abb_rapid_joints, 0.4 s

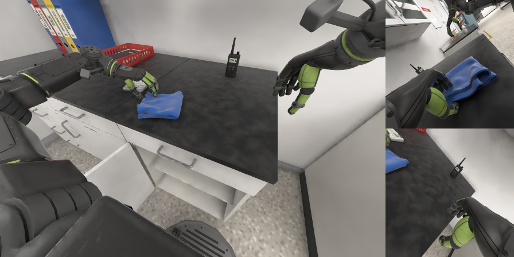R joints 115 34 -76 105 -92 87 -128, 450 -58 1015, 0 1 -100, 93 38 1, 62, tips 15 8 124, 21 85 126, 4 85 125, -13 86 122, -27 88 109. L joints -51 102 54 75 155 -77 -77, 452 407 907, 15 -37 -91, -35 84 -40, 42, tips 15 -18 124, 21 -75 125, 4 -75 125, -13 -75 121, -27 -77 109. Torso joints 223. Camera 95 36 1194, 64 30 -71, 42 -91 0
T_ROB_R: MoveAbsJ [115.0,33.6,-76.3,104.7,-91.6,87.1,-127.8], vmax, fine, tool0;
T_ROB_R: g_MoveTo 62.1;
T_ROB_R: Set_thumb [14.6,8.0,124.1];
T_ROB_R: Set_index [21.0,85.0,125.6];
T_ROB_R: Set_middle [3.8,85.3,125.3];
T_ROB_R: Set_ring [-12.8,86.3,122.0];
T_ROB_R: Set_little [-27.4,88.4,109.5];
T_ROB_L: MoveAbsJ [-51.4,101.7,54.3,75.4,155.2,-77.0,-77.5], vmax, fine, tool0;
T_ROB_L: g_MoveTo 41.6;
T_ROB_L: Set_thumb [15.0,-18.4,123.9];
T_ROB_L: Set_index [21.0,-74.7,125.2];
T_ROB_L: Set_middle [4.1,-75.3,125.0];
T_ROB_L: Set_ring [-12.8,-75.5,121.4];
T_ROB_L: Set_little [-27.1,-77.2,109.0];
Set_torso [222.9];

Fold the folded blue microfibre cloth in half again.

T_ROB_R: Set_thumb [14.6,8.1,124.2];
T_ROB_R: Set_index [21.0,85.2,125.6];
T_ROB_R: Set_middle [3.9,85.5,125.3];
T_ROB_R: Set_ring [-12.7,86.5,122.0];
T_ROB_R: Set_little [-27.3,88.5,109.7];
T_ROB_L: MoveAbsJ [-50.3,102.3,54.6,74.9,155.1,-77.7,-76.1], vmax, fine, tool0;
T_ROB_L: g_MoveTo 41.7;
T_ROB_L: Set_thumb [15.0,-18.3,123.9];
T_ROB_L: Set_index [21.0,-74.8,125.2];
T_ROB_L: Set_middle [4.1,-75.3,124.9];
T_ROB_L: Set_ring [-12.8,-74.0,121.4];
T_ROB_L: Set_little [-27.1,-75.8,109.0];
